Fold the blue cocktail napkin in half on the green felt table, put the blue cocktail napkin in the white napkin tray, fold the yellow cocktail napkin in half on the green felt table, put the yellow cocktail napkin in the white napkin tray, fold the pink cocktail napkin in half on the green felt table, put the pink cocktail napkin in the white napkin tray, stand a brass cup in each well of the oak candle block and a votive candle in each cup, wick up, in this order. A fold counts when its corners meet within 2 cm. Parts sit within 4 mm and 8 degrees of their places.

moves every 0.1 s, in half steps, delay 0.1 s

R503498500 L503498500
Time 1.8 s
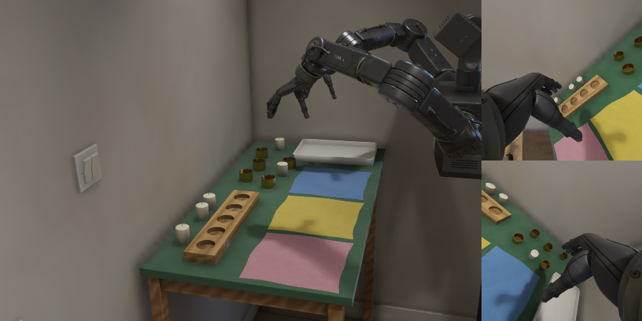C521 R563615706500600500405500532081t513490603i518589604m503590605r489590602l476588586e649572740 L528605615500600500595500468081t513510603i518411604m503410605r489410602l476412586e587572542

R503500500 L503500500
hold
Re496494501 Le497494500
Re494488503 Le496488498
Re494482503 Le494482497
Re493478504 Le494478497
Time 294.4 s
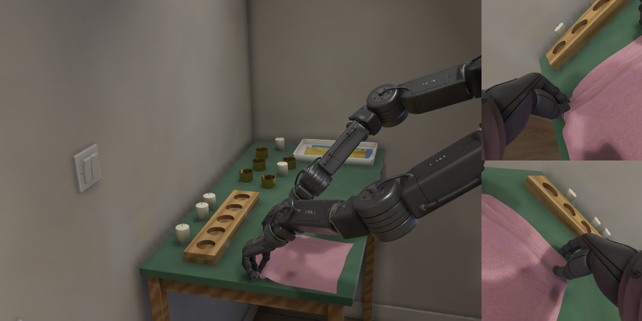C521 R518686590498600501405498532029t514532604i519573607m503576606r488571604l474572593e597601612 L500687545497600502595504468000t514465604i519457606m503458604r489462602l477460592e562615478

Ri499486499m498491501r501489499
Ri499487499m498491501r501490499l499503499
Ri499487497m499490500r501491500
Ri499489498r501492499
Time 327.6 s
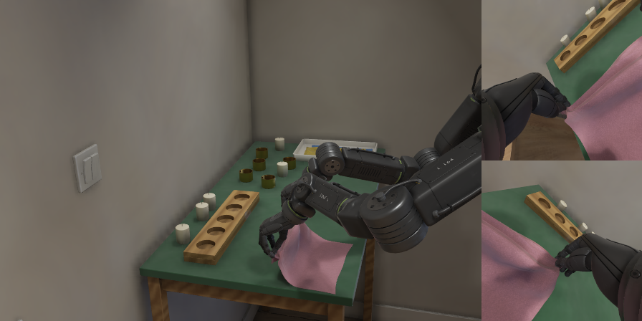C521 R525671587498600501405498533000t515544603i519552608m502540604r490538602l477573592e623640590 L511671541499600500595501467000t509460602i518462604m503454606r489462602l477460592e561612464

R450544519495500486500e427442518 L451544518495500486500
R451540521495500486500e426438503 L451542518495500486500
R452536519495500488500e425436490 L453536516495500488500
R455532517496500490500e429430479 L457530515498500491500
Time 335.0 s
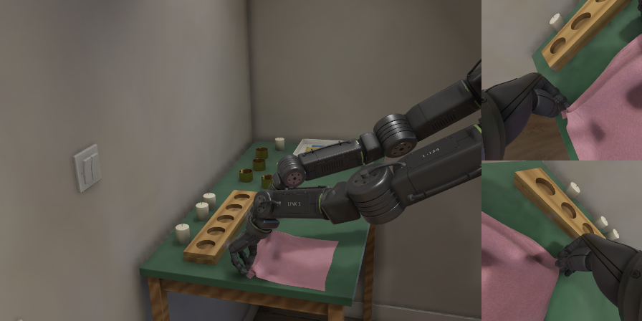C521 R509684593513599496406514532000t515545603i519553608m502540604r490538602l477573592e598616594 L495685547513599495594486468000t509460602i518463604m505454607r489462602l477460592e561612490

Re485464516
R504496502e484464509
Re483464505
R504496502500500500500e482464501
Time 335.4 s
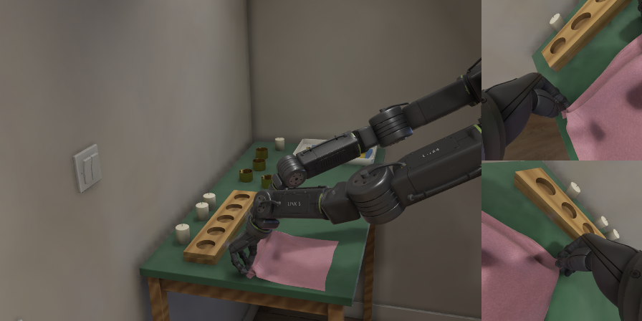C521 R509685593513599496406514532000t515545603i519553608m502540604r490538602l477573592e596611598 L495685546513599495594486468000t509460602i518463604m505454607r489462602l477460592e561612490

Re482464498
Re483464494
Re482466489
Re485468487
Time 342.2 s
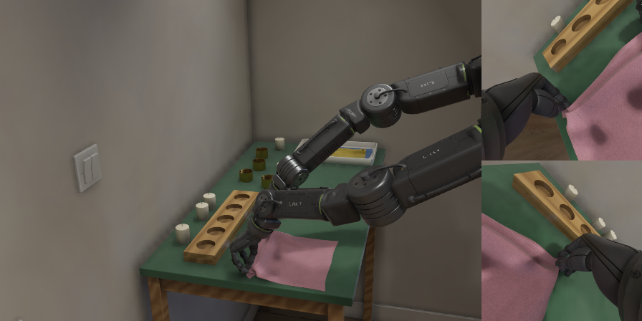C521 R509684593509600497406510533000t515545603i519553608m502540604r490538602l477573592e589597598 L495684547510599496594490468000t509460602i518463604m505453607r489462602l477460592e560612488

R527476494510500529500e506466548 L522476491511500530500
R529474493510500532500e518478555 L527474491511500533500
R529470493509500533500e523494558 L529472490513500532500
R530468491509500533500e529508558 L532470490510500532500
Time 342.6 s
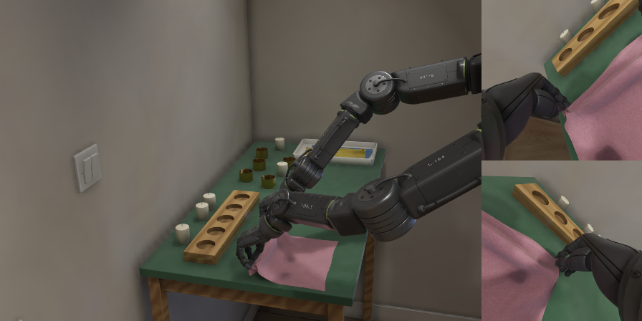C521 R512680593494600504406493532000t515545603i519553608m502540604r490538602l477573592e590590605 L497680546493600502594507468000t509459602i518463604m505453607r489462602l477460592e561614477

R534464490509500533500e532516558 L533464489510500532500
R539460489510500534500e536520557 L537462487510500532500
R544458486509500533500e539524554 L542458486511500530500
R547458486510500532500 L543460485511500530500
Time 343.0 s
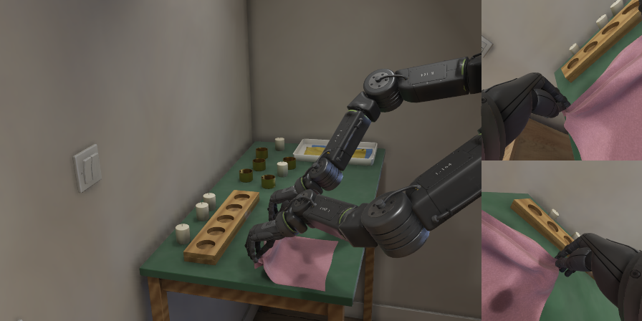C521 R517675591476597509409474531000t515545603i520553608m502540604r490538602l477573592e595591615 L502674544475597508591526469000t509459602i518463604m505453607r489462602l477460592e564617467

R553464484509500530500 L547466484511500530500
R557474483509500530500 L552474482510500529500e527518459
R559486481510500529500 L555486482510500529500e528520463
R562498481510500529500e524540511 L556496481509500527500
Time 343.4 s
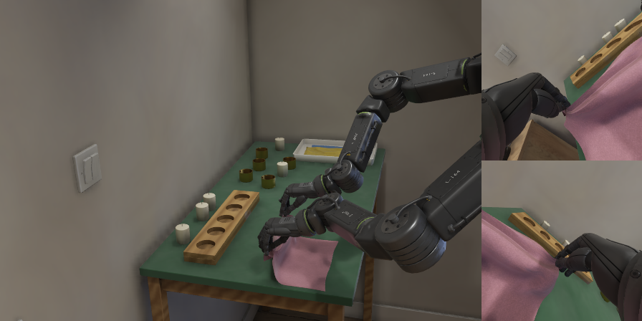C521 R525669588459590514414457529000t515545603i520553608m502540604r490538602l477573592e601594622 L509669542460590514586543471000t509459602i518463604m505453607r489462602l477460592e568620459

R563506480510502526500e531554510 L557506483509500527500
R564512481508502523500e536562510 L556510481508500523500
R563516483506502519500e541564509 L557516483506500519500
R559522484505500514500e546568506 L555520482505500514500
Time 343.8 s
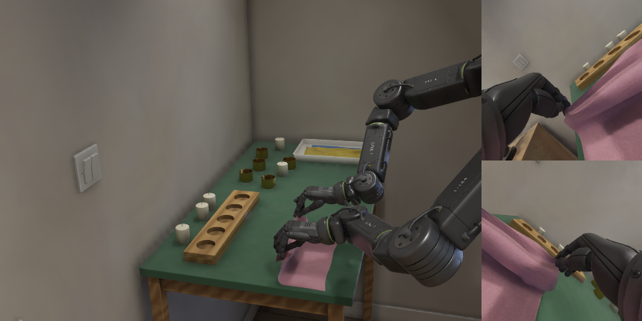C521 R534669585447583518422444527000t515544603i520553608m502540604r490538602l477573592e605601624 L518669539447583518579556473000t509459602i518463604m505453607r489462602l477460592e573624453

R553526487504500510500e552572504 L550526484504500510500
R546530488e554570502 L542528486502500509500
R537528493501502504500e544556498 L533526489
R528522496e531540496 L524520491
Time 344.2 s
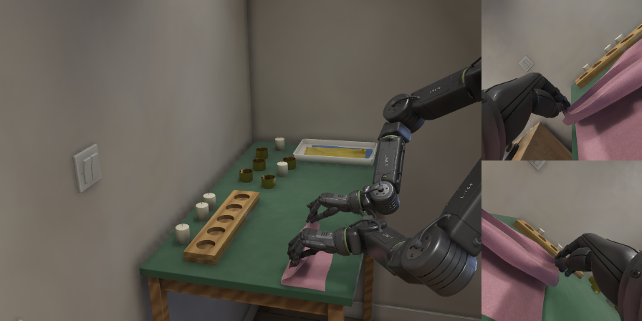C521 R542673582442580519425439526000t515544603i520553608m502540604r490538602l477573592e613612626 L525673536442579520575561475000t508459602i518463604m505453607r489462602l477460592e578627451

R517514498 L514512495
R509506498501500501500
L504502499
R503500500
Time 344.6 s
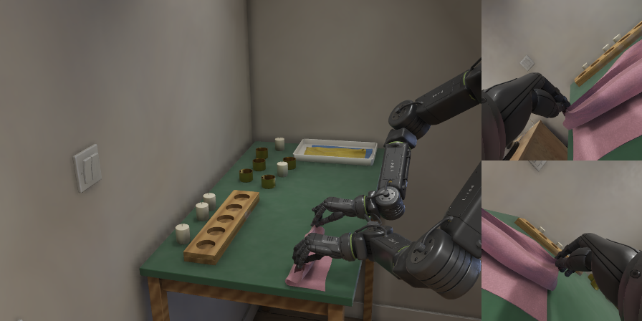C521 R545675582442579520426438526000t515544603i520553608m502540604r490538602l477573592e617616625 L528675536442579520575561475000t508459602i518463604m505453607r489462602l477460592e580628450

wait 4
R500500500 L500500500
hold
hold
hold
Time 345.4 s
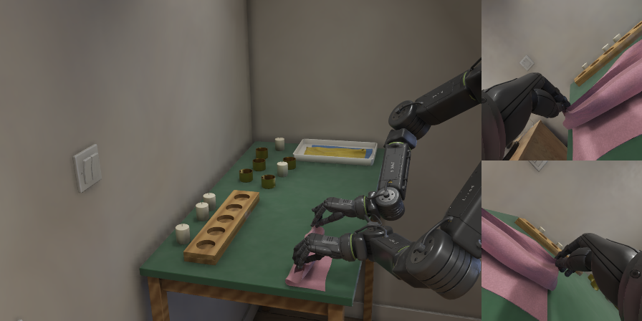C521 R544676582442579520426438526000t515544603i520553608m502540604r490538602l477573592e617617625 L527676536442579520575561475000t508459602i518463604m505453607r489462602l477460592e580628450

L501498499
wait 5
Rt503526484i497474489m502495497r500501500 Lt508477487i498513493m499513494l500499500
Rt501513492i497485494m501501499r500503500l500496501 Lt506489495i499504498m499506496r499494501l499495501
Rt499490500i498498498m500510501r499513501l500491501 Lt505509501i501487502m498495498r499485501l499487501
Rt498481501i499504498m500514501r498520502l501487499 Lt504520503i501481502m499491498r500484501l499482500
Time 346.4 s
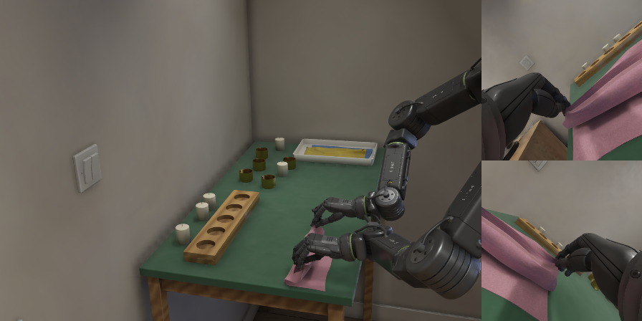C521 R544676582442579520426438526000t515544603i518554608m503541604r490539602l477571593e617617625 L527676536442579520575561475000t508459602i517462604m505452607r489459603l476457593e580628450

Rt497475501i499504497m500514501r500514501 Lt505522503i500481501m499490498r501490499l500488499
Rt497479501m501513501r501506499l500497499 Lt506520502i499483500r501493499l501492499
Rt499491501i500503500m500506501r501504499l499500500 Lt502507500i499494500m500497500r500495499l501496499
Lt500501500r500496500
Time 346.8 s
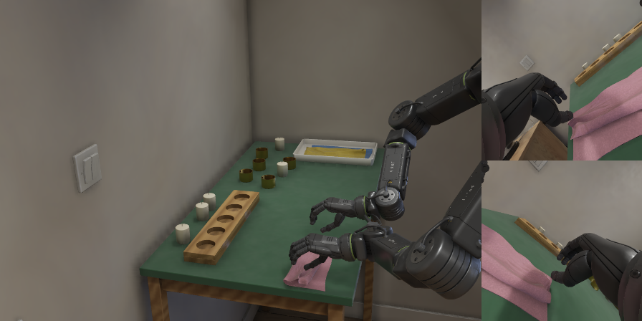C521 R544676582442579520426438526025t512520604i517558605m504558605r489555603l477560592e617617625 L527676535442579520575561475027t513481604i517442605m503441605r489444602l476442592e580628450

Rt501501500m500499500 Lt499498500i500501500
Ri500499500 Lt499498500m500501500
Rt500501500
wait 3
R500494500499500496500 L499494501499500496500
R497490500498500489500e505496509 L497490503496502490500
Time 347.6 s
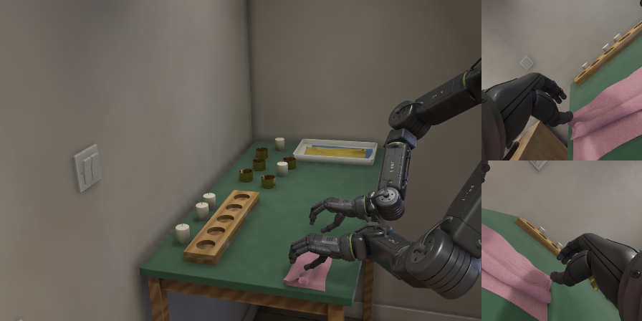C521 R544676582442579520426438526024t513521605i517558605m504558605r489559603l476560592e617617625 L527676535442579520575561475025t513480604i517442605m503442605r489442602l477440591e580628450

R493482501492500480500e509492516 L496484504494500481500
R490478504491500473500e506486519 L495478507491500476500
R490476504489500470500e496476517 L494476508490500471500
R489476502490500468500 L493474510490500468500
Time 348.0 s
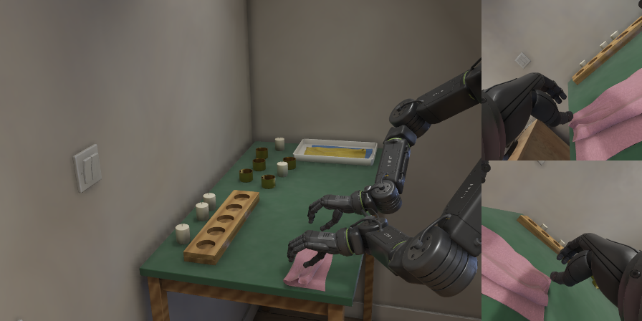C521 R544674582449584518420446527024t512521605i517558605m504558605r489559603l476560592e618616627 L527674536449584517580554473025t513480604i517442605m503442605r489442602l477440591e578626450

R487476501490500468500 L491476508489500467500
R487478501489500467500 L491476508489500467500
R487478501489500467500 L493478510489502467500
R487478501489500467500e472454504 L491478511489502467500
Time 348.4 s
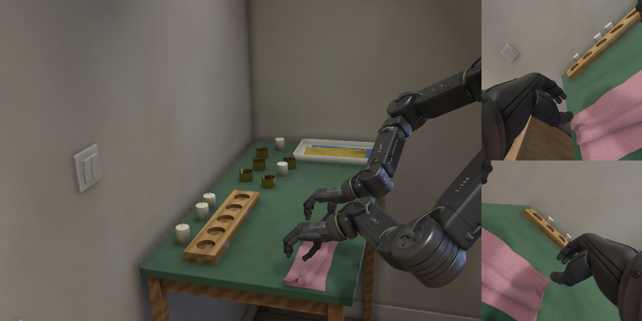C521 R542671582466593512412463530024t512521605i517558605m504558605r489559603l476560592e616611629 L525671537465593512588537470025t513480604i517442605m503442605r489442602l477440591e573622451

R484478501489500467500e469452502 L491480511489500467500
R484480501489500467500e469454499 L492480512489500467500
R486482499489500470500 L492482512490500468500
R487484498488500473500 L492482512491500470500
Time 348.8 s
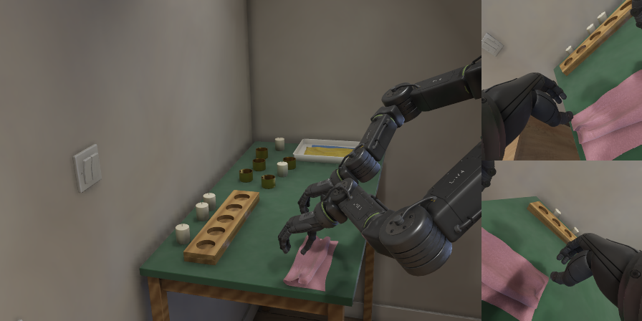C521 R540668582484598506407483532024t512521605i517558605m504558605r489559603l476560592e612604630 L524668539483598505593518468025t513480604i517442605m503442605r489442602l477440591e568618455

R489486500491500478500 L494486508492500477500
R492488500495500483500 L497490508494500481500
R496492498498500489500
R499496499 L501496501
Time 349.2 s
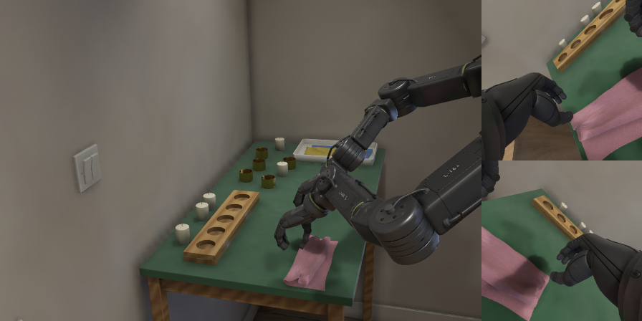C521 R538666582498600501406497533024t512521605i517558605m504558605r489559603l476560592e609600629 L523666541498600501595503468025t513480604i517442605m503442605r489442602l477440591e565615458

R500498500499500499500
hold
R503498500
hold
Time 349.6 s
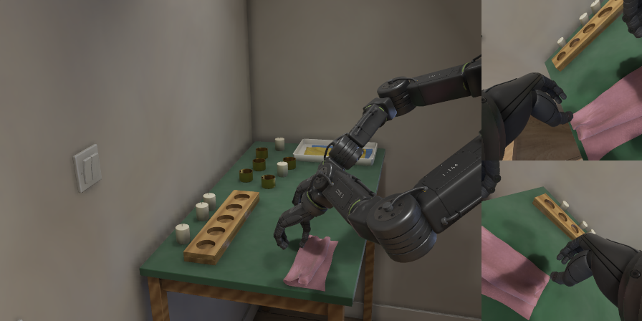C521 R537666582500600500405500533024t512521605i517558605m504558605r489559603l476560592e609599629 L523665541500600500595500468025t513480604i517442605m503442605r489442602l477440591e564614459

R503502500501500504500t500505500i500495500m500495500r500494500l501495500 L500502500501500504500t500496500i500503500m500504500r500505500l500505500
R501510501502500509500t501509498i500496499m500498499l501494500 L497510500502500509500
R501524501506500516500t500502500i500498500m500498500r500498500l500498500 L496524501505500517500t500496500i500503500m500504500
R499540501509500524500t500503499i500498500m500499500r500499500l500498500 L493540501509500524500t500497500i500503500r500502500
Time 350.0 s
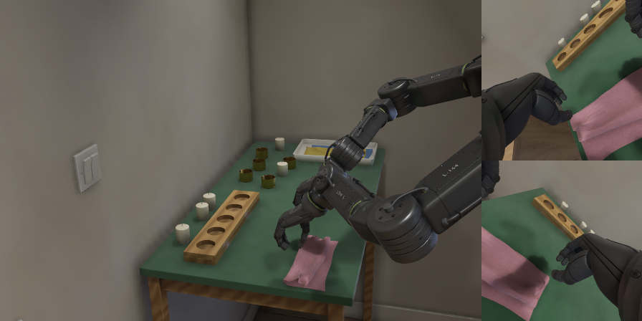C521 R537666582497600501406497533015t513526604i517554605m504555605r489554603l477556592e609600629 L523666541497600501595503468019t513476604i517444605m504446605r489446602l476444591e564615459

R500552500510500529500t501512496i500493498m500496499 L494552503510500529500t500497499i500501500e521530499
R500560500509500527500t499500500i500499500m499500500 L499560501509502524500t501488496i500506498m500503499
R501562499506498519500t501507498i500496499m500498499e506540480 L500562500506502519500t500500501i500499500m500499500
R503560500t499493502i500503501m500500501e502532479 L500560500t501494498i500503499m500502499
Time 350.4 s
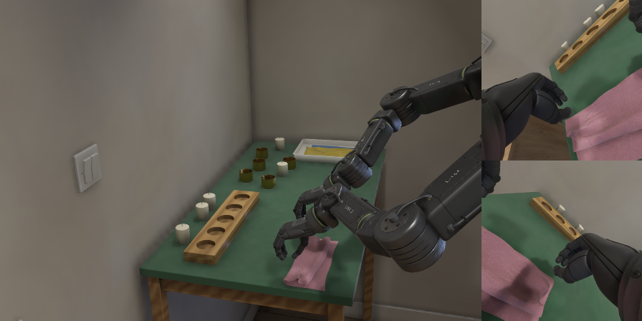C521 R536675583483598506407482532008t513531603i517551604m503553605r489554603l477555592e611606627 L521675541484598506593517468008t513469602i517448604m504448604r489447602l476445591e568619459

R501552499t500502500i500499500m500499500e501526480 L501552499t501488496i500506499m500504499
R503542500t501507498i500496499m500498500e501520483 L501540499t500502501i500497501m500499501
R503528500t500496501i500501500m500500501 L503528500t500499500i500499500m500499500
Ri500503501m500500501 Lt499511503i500497501m500497501
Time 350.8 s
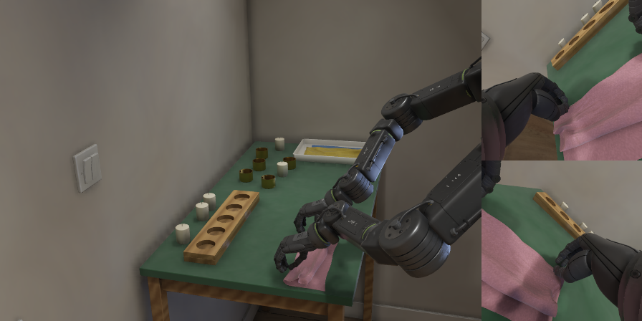C521 R536683583481598507407479531003t513534602i517548604m503552605r489553603l477555592e611611624 L521683541481598507592521468004t513465602i517449604m503449605r489447602l476445591e570623460

Rm500501500 Lt499507502i500500501
hold
hold
hold
hold
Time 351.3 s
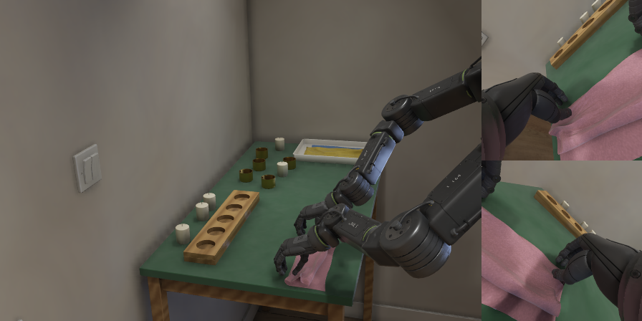C521 R536685583481598507407479531014t513526604i517552605m503553605r489553603l477555592e611612623 L521685541480598507592521468014t512474605i517448605m503447605r489447602l476445591e571624461

R501500499 L503500500
hold
R503502500
R501502501
R501502501 L501500499
R500502500
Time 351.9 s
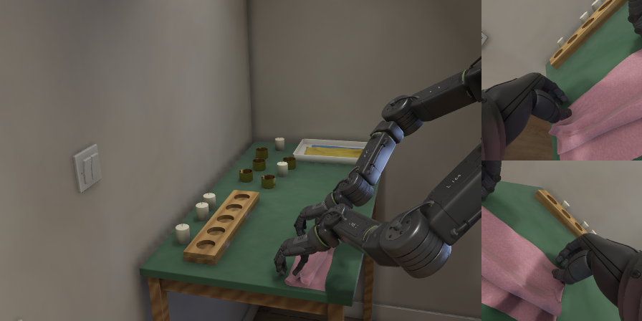C521 R536685583481598507407479531014t513526604i517552605m503553605r489553603l477555592e611612623 L521685542480598507592521468014t512474605i517448605m503447605r489447602l476445591e571624461

hold
R501502499
R504502499 L504500499
R509502498 L509500498
R513502496 L513500496
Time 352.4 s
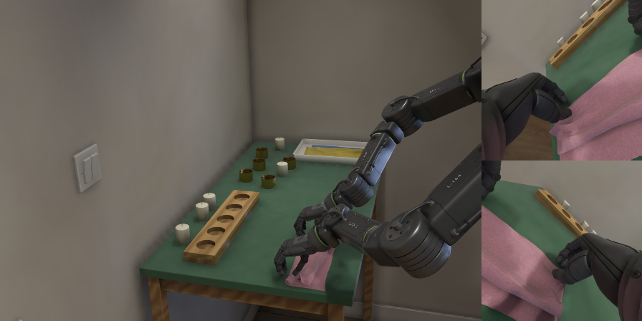C521 R536686583480598507407479531014t512526604i517552605m503553605r489553603l477555592e611612623 L521685541480598507592521468014t512474605i517448605m503447605r489447602l476445591e571624461

R517502495t500499501 L517502495
R520502492 L519502494
R521502494t500497501 L520502492
R521504494 L520500492
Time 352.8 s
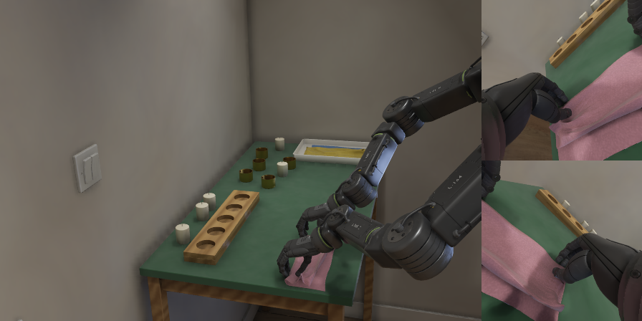C521 R538686582480598507407479531011t513529604i517552605m503553605r489553603l477555592e612613624 L523685541480598507592521468014t512474605i517448605m503447605r489447602l476445591e572625460

R521504494t500495501 L521500494
R521504494t500494501 L520502495
R523504492t499492502 L521504494
R521506494t499491502 L520504492m500501500
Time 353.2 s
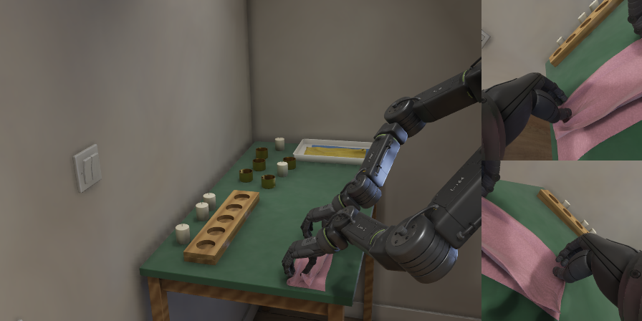C521 R541686581480598507407479531009t513530603i517552605m503553605r489553603l477555592e614614624 L526686540480598507592521468014t512473605i517447606m503447605r489447602l476445591e573625458

R521506494t499490502 L520504492
R519506494 L517504492
R517506495t499488503 L513506493m500502500
Rt499487503 L509506495i501501500
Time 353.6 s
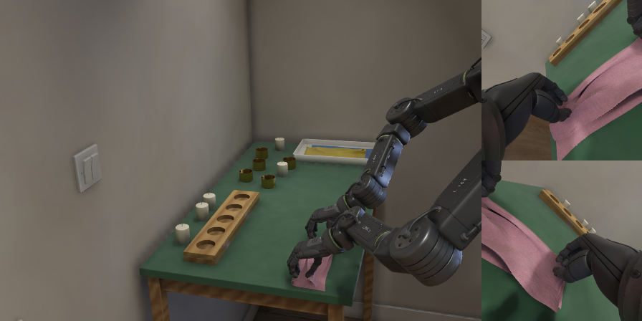C521 R544686580480598507407479531009t513531603i517552605m503553605r489553603l477555592e615615625 L529685539480598507592521468013t512473605i517448605m504448605r489447602l476445591e574626457

Rt499486503 L506504497
Rt499485502 Lt500503501i501500500
Rt499484502 L503502500t500504501i500499500m500499501
Rt498483502 Lt499505501m500498501
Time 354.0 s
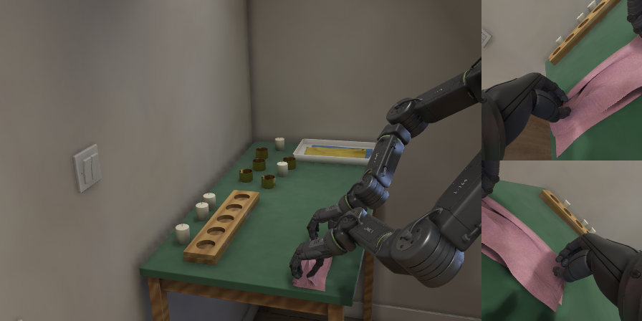C521 R545686580480598507407479531009t513531604i517552605m503553605r489553603l477555592e615615625 L530686538480598507592521468009t513471604i518449605m504449605r489447602l476445591e575626456

Rt498483503 Lt499506501
Rt498483503 Lt499506501
Rt498483503 Lt499506501m499498500
Rt498483502 L500502500500500497500t499506501
R504508499499502496500t498482502 L500502500497500494500t499507501
R503508500496502490500 L500502500496500490500
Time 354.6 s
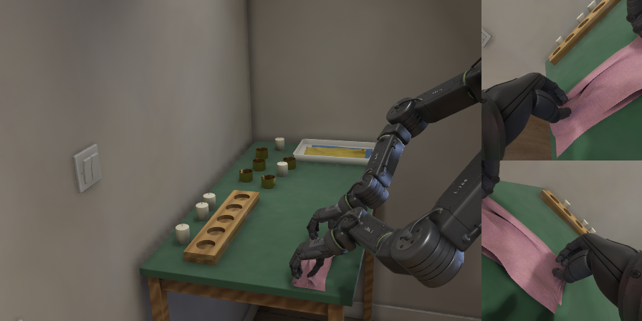C521 R545686580480598507407479531012t513528604i517552605m503553605r489553603l477555592e615615625 L530686538480598507592521468012t513472604i518448605m503447605r489447602l476445591e574626456

R503508500495500483500t498482502 L500502500495498486500m500499501
R503508500494500479500 L499504501494498481500t500506501
R501508501492500477500t498482502 L499504501492500477500m501499501
R501508501494500479500 L497504500492500477500
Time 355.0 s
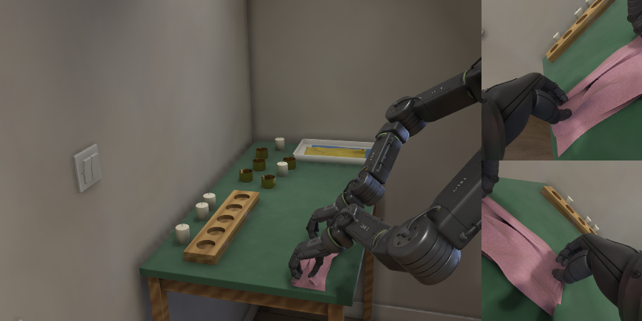C521 R545686580487599504406487532013t513526604i517552605m503553605r489553603l477555592e614613625 L530686538487599504594514468015t512475604i518448605m503447605r489447602l476445591e573625457

R501510501492500480500 L499504501492500480500m501499501
R501510501495500483500t499487501 L497504503494500481500t500502501
R501508501495500486500 L499504501495500486500i499498500m500498501
Rt500490501 L500504503498500489500t500499500m500497501
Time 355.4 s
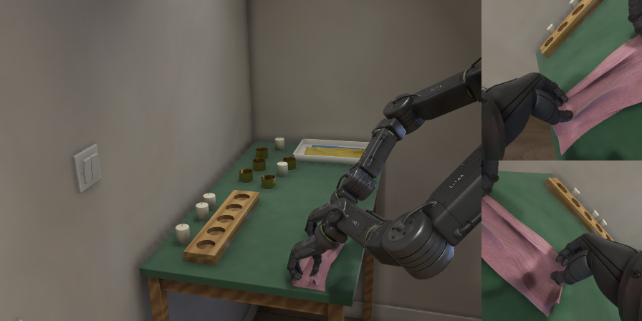C521 R545686579499600500406499533019t512521606i517552605m503552605r489553603l477555592e612611625 L530686538499600500595502468017t513478605i518449605m504449605r489447602l476445591e571623459

R504508502497500494500t500493501 Lt500498500
Rt501496500 Lt500497499i500498501m500496501r500499500
Rt501498500m500501501 Lt500497499m500496502
Rt501499500 Li501497501m500495502
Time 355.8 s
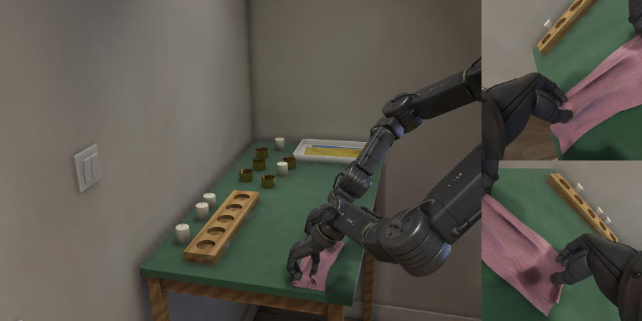C521 R545686579503600499406504533021t511518606i517552605m503552605r489553603l477555592e612611625 L530686538503600499595497468015t513477605i517448605m504449604r489448602l476445591e570622460

R503506500t501500500
Rt501502499 Lt500499500
Rt501503499 Lr500499501
Rt502504499 Lm500495502
Rt501504499i500499500m500499500r500498500l500498500 L501504501
R503504500t501508498i500497499r500494500l500494500 Lr500498500
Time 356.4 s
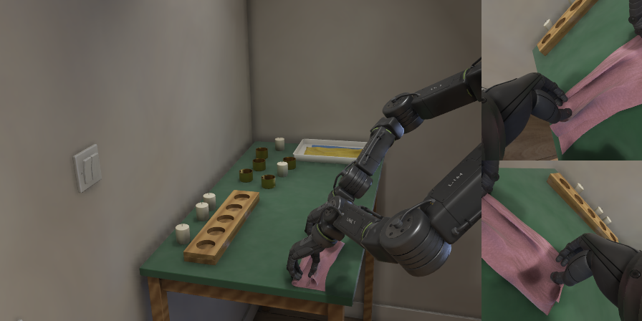C521 R545686579503600499406503533019t512521605i517553605m503552605r489553603l477555592e612611625 L530686538503600499595497468013t513474604i518448605m503448605r489447602l476445591e570622460

Rt501512497i500494498m500497499 L501502501
Rt501513497i500493498 Lm500495502
hold
Rm500498500r500498499l500499500
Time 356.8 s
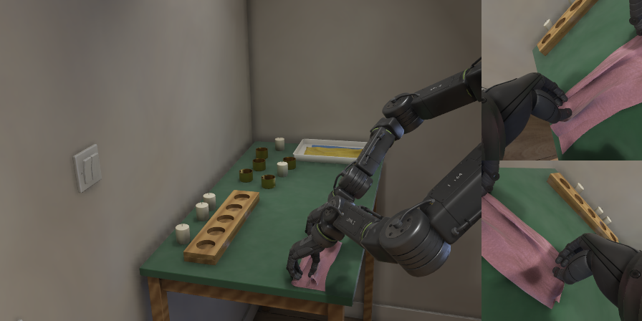C521 R545687579503600499406503533005t513531603i517548604m503550604r489548603l477549592e612611625 L530686538503600499595497468014t513474604i518447605m503448605r489446602l476445591e570622460

R503504503t500501500i500500501l500498500 Lm500495502
Rt499499500m500499500r500498500 Lr501500500
Rt499498501i500501501r500498500
Rt499497501l500499500
Ri500502501m500500501 Lr500501500
Rt499497501r500499500l500499500 Lr499501500
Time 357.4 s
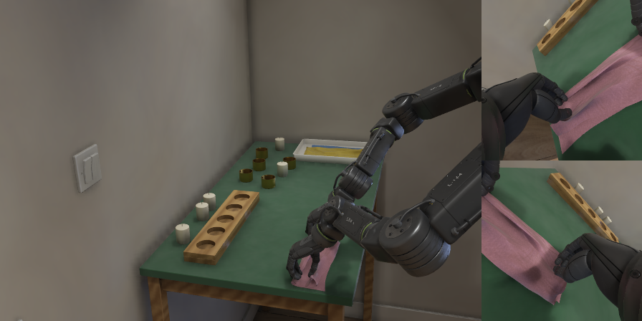C521 R545687579503600499406503533004t513531603i517546604m503549604r489545602l477546592e612611625 L530686538503600499595497468014t513474604i518447605m503447606r490446602l476445591e570622460

hold
Li500499501
Rr500499500l500499500 Lm500497501
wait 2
Rt499489500i500506500m500508500r501506500 Li500499500
Rt498482500 Lm499498500
Ri500507501m500508501r501506500
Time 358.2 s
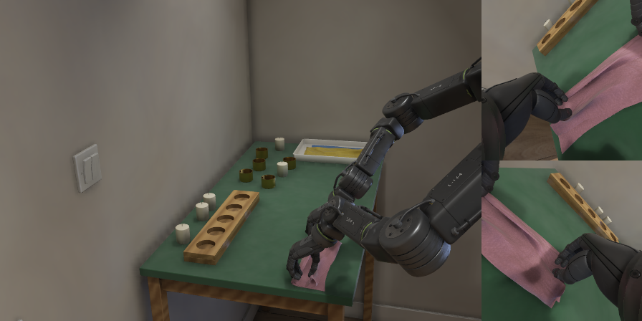C521 R545687579503600499406503533012t512525604i517547604m503551604r490546602l476545592e612611625 L530686538503600499595497468014t513474604i518447606m503446606r489447602l476445591e570622460

Ri500510502m500510502r500508500 Lm500498500
Ri500511502m500511502r500508500 Li501499500
Rm500511502r500509501 Lm500499501
Ri500510501m500511501r500510501 Lm500499501
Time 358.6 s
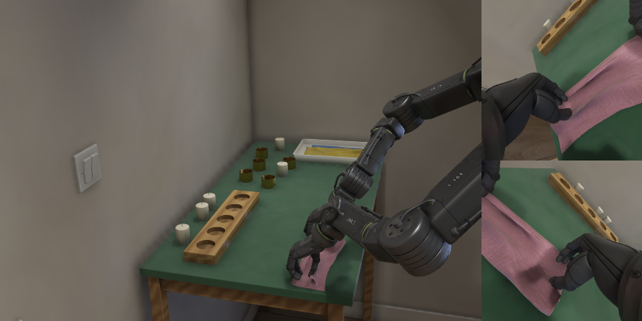C521 R545687579503600499406503533032t511512604i517553605m504559604r490556602l476545592e612611625 L530686538503600499595497468015t513474604i518447606m503446605r489447602l476445591e570622460

Ri500511501m500511501r500510500
Ri500511501m500511501r499509500
Ri501512501r499509499 Li500500499
Ri501512501 Lm500499501
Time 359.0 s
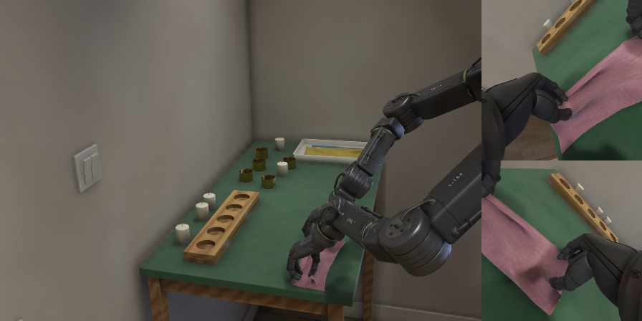C521 R545686579503600499406503533040t511511604i517560605m504567604r490567603l476545592e612611625 L530686538503600499595497468014t513474604i518447606m503447605r489447602l476445591e570622460

Ri501511500 Li499500500
hold
hold
R501506501
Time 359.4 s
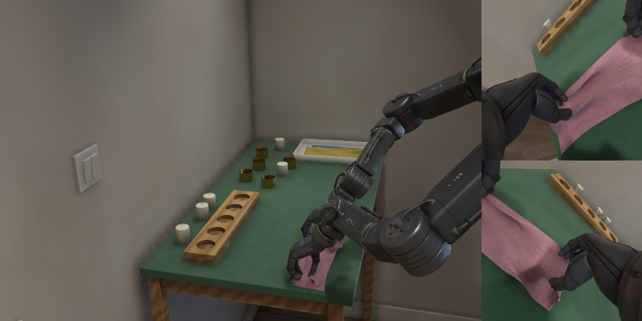C521 R545686579503600499406503533046t511511604i518568605m504571605r489572602l476545592e612611625 L530686538503600499595497468014t513474604i517447605m503448605r489447602l476445591e570622460

Lt498510500i500493500m500492500r500492500
Lt498515500i500491501r501490501
Li500491501m500492500r501490501
Li500490501m500491501r500490500
Li500490501m500490501r500490500
